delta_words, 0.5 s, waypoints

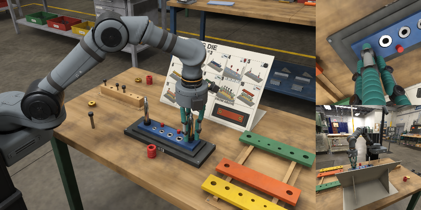R 92 615 785, 1 100 0, -94 1 35, 27. Base. Camera 686, -2 53 85, 100 3 0

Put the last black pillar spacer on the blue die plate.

R right 1 down 10 tipaway 0 close 8 B500500500
